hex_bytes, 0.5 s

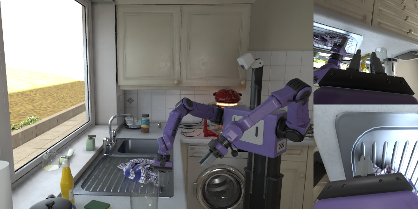R 22 607 1260, -11 99 -9, -99 -12 -11, 2. L 219 454 1142, -67 74 -5, 8 0 -100, 30. Camera 634, 0 15 99, 100 0 0

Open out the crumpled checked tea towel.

88E7F363880A8187C0FF18A45E2AD988C595879AE4
